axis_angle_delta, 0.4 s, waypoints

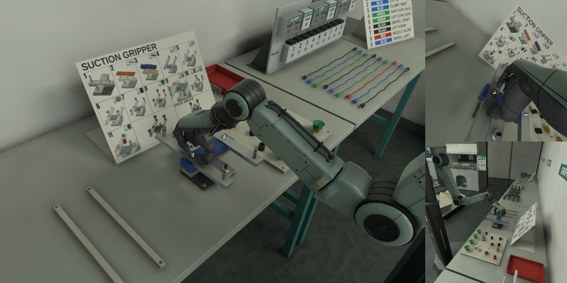R 381 -492 81, 0 -3 -100, 41 -91 3, 17, tips 22 31 129, 23 81 131, 8 53 86, -13 49 77. Base. Camera 611 142 669, -32 -71 -62, -93 36 6

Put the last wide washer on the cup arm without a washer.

position: -1.1 -0.4 1.5; gripper: 1.7; thumb: 0.0 0.0 0.0; index: -0.1 0.1 0.0; middle: 0.0 0.0 0.3; ring: 0.0 0.0 0.3
base: 0.0 0.0 0.0
